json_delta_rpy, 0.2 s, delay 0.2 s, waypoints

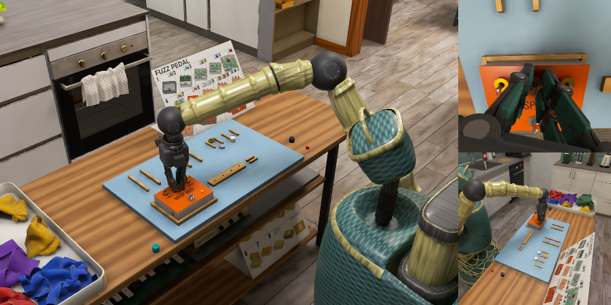R 638 249 82, 0 1 -100, -28 -96 0, 15. Base. Camera -418 999 1080, 60 -56 -57, -68 -73 0

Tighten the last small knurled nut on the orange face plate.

{"arm": {"position": {"x": 0.0, "y": 0.0, "z": 0.8}, "rotation": {"roll": -0.1, "pitch": -0.4, "yaw": -41.9}, "grip": 0.08}, "base": {"forward": 0.0, "left": 0.2, "turn_left": 0.0}}
